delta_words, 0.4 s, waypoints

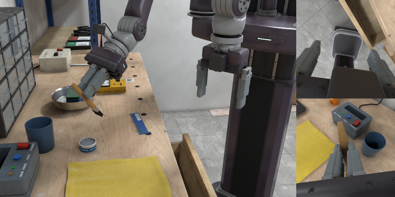R -156 304 711, -50 56 -66, -84 -16 51, 13. L 176 309 694, 0 100 0, -79 0 62, 94. Camera 1343, 0 41 91, 100 0 0

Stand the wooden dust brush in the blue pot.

R left 52 up 39 near 5 tipnear 22 cw 14 tipleft 13 close 13 L right 0 tipaway 0
